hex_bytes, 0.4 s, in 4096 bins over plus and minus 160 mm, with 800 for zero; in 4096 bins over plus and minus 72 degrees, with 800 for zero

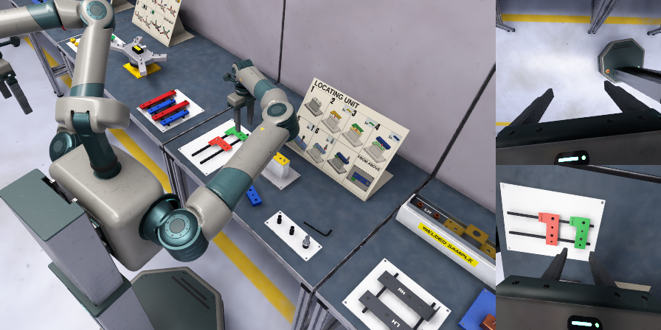R -19 982 1132, -1 100 -1, 75 1 67, 54. L -788 754 992, 0 100 0, 78 0 -63, 128. Base. Camera 1069, 0 73 68, 100 0 0

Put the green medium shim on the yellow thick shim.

93F81885F80080080094B7FF7FC802800800800000800800800
